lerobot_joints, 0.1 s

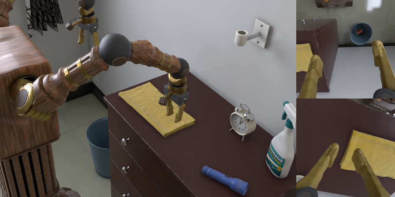R joints 140 26 6 89 -30 -53 3, 504 -364 980, 0 1 -100, -6 100 1, 30. L joints 138 29 51 110 -54 -68 72, 418 143 1046, 0 -1 -100, -23 97 -1, 100. Torso joints 380. Camera -230 -1236 1943, 45 64 -62, 83 -56 3
{"right_j1.pos": 140.1, "right_j2.pos": 26.2, "right_j3.pos": 6.1, "right_j4.pos": 89.0, "right_j5.pos": -29.6, "right_j6.pos": -53.1, "right_j7.pos": 2.7, "right_grip.pos": 30, "left_j1.pos": 137.8, "left_j2.pos": 29.3, "left_j3.pos": 50.7, "left_j4.pos": 110.0, "left_j5.pos": -53.9, "left_j6.pos": -68.2, "left_j7.pos": 72.3, "left_grip.pos": 100, "t1.pos": 379.9}

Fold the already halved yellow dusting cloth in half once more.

{"right_j1.pos": 133.5, "right_j2.pos": 23.4, "right_j3.pos": 8.8, "right_j4.pos": 84.1, "right_j5.pos": -28.0, "right_j6.pos": -52.1, "right_j7.pos": 3.9, "right_grip.pos": 38, "left_j1.pos": 137.6, "left_j2.pos": 29.2, "left_j3.pos": 50.6, "left_j4.pos": 109.7, "left_j5.pos": -53.9, "left_j6.pos": -68.3, "left_j7.pos": 72.2, "left_grip.pos": 100, "t1.pos": 379.8}
